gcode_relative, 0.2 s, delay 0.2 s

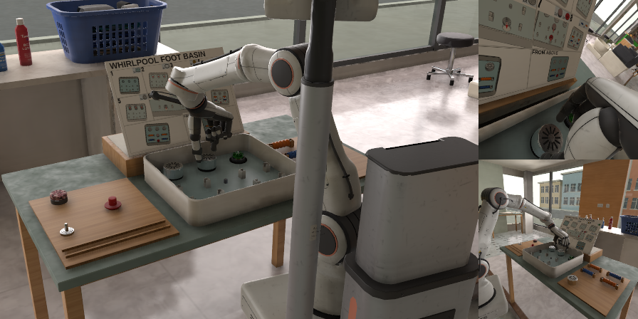R 672 106 72, 1 -3 -100, 66 -75 3, 40, tips 22 24 177, 21 109 178, 9 62 101, -14 58 89, -30 56 80. Base. Camera -795 582 754, 84 -34 -42, -36 -93 2

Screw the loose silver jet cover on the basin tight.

G91 G1 X0.0 Y0.0 Z0.0 A0.1 B0.0 C11.8 S40.7
M100 (ring) 0.0 -0.2 1.9
